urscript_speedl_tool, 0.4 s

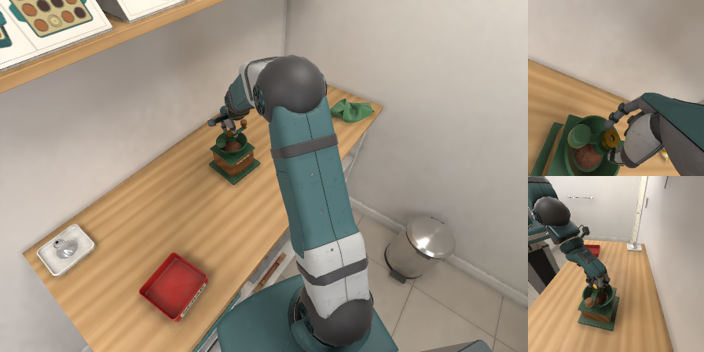R -119 624 694, 0 100 0, -35 0 94, 11, tips 2 29 124, 29 65 125, 6 44 71. Camera 803, 0 78 62, 100 0 0

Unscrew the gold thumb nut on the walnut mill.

speedl(in_tool([0.001, 0.000, 0.000, 0.00, 0.00, 0.00]), a=5)
rq_move(244)
set_thumb([0.025, 0.027, -0.004])
set_index([-0.020, -0.027, -0.005])
set_middle([0.000, 0.000, 0.000])
